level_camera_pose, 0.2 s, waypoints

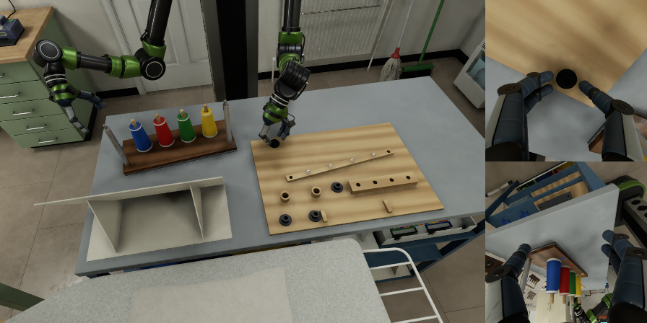R -569 718 757, 41 91 -6, 12 0 99, 110, tips 0 -65 146, 12 62 147, -12 63 147. L 88 772 683, 5 100 -7, -84 0 -54, 38, tips 0 28 145, 12 -27 147, -12 -27 146. Base. Camera 813, -3 80 60, 100 4 0
R358679439541591494512500599110t500500500i500500500m500500500 L522693421505600493416500446038t500500500i500500500m500500500 B500500500

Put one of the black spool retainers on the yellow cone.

L522695421505600493416500446033t500496499i500504499m500503499
